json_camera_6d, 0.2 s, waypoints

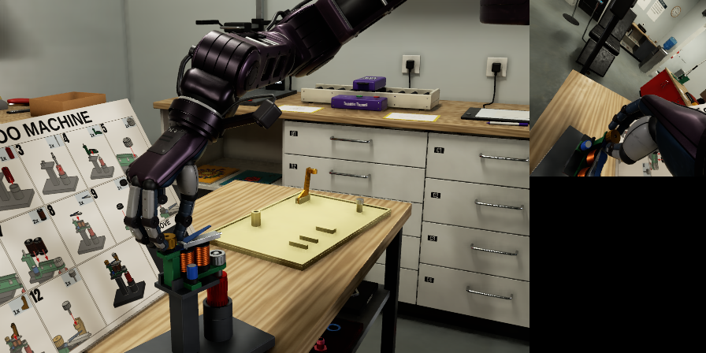R -105 64 641, 1 96 27, -73 19 -65, 16, tips 10 25 104, 21 52 105, 5 55 105, -8 34 49, -18 33 44. Base. Camera 402, 0 -96 -27
{"arm": {"position": [-0.105, 0.064, 0.641], "rotation": [0.682, 0.192, -0.706, -0.731, 0.191, -0.654], "gripper": 0.016, "thumb": [0.010, 0.025, 0.104], "index": [0.021, 0.052, 0.105], "middle": [0.005, 0.055, 0.105], "ring": [-0.008, 0.034, 0.049], "little": [-0.018, 0.033, 0.044]}, "base": [0.000, 0.000, 0.000]}

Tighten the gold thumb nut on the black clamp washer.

{"arm": {"position": [-0.106, 0.061, 0.642], "rotation": [0.930, 0.092, -0.355, -0.367, 0.256, -0.894], "gripper": 0.030, "thumb": [0.011, 0.015, 0.104], "index": [0.021, 0.062, 0.105], "middle": [0.005, 0.064, 0.105], "ring": [-0.008, 0.034, 0.052], "little": [-0.018, 0.033, 0.046]}, "base": [0.000, 0.000, 0.000]}
